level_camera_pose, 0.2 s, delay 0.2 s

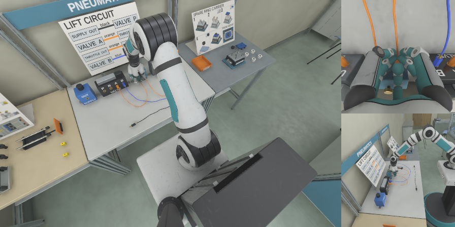R -223 714 673, -7 99 11, -91 -11 39, 17, tips 0 -21 148, 20 -7 147, 8 -1 142, 12 -17 94, -5 -10 145. Base. Camera 773, 0 87 49, 100 0 0
R444678418493599511409489539017t500500500i500500500m500500500r500500500l500500500 B500500500

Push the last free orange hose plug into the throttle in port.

R445678418493599512409489539018t500503499i498501499m481497491r500500499l508511494
